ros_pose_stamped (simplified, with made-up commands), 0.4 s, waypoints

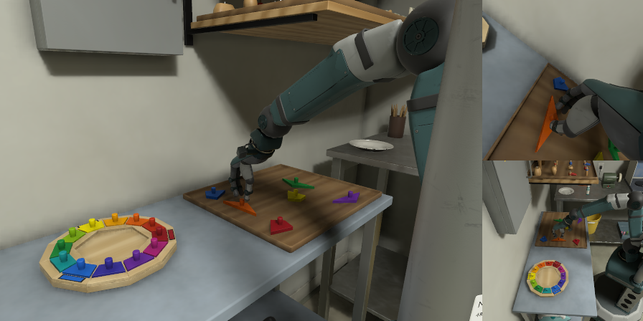R 544 192 50, -2 -1 -100, 94 34 -2, 24, tips 15 27 124, 24 66 126, 6 67 125. Base. Camera -216 356 367, 94 -20 -28, -20 -98 1
pose: {position: {x: 0.5444, y: 0.1924, z: 0.0497}, orientation: {x: -0.572, y: -0.820, z: 0.009, w: 0.005}}
gripper: {position: 0.0242}
thumb: {thumb_x: 0.0155, thumb_y: 0.0270, thumb_z: 0.1243}
index: {index_x: 0.0241, index_y: 0.0658, index_z: 0.1255}
middle: {middle_x: 0.0064, middle_y: 0.0666, middle_z: 0.1253}
base: {forward: 0.0000, left: 0.0000, turn_left: 0.000}

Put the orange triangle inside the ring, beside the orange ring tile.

pose: {position: {x: 0.5440, y: 0.1932, z: 0.0316}, orientation: {x: -0.572, y: -0.820, z: 0.008, w: 0.005}}
thumb: {thumb_x: 0.0154, thumb_y: 0.0268, thumb_z: 0.1242}
